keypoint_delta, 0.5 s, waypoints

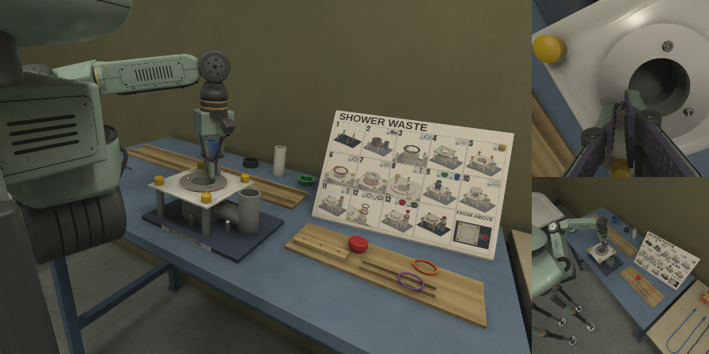R -113 283 736, 0 100 0, -83 0 -56, 8. Base. Camera 1252, 3 37 93, 100 -7 0

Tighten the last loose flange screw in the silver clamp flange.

R509501499494500472507500527 B500500500
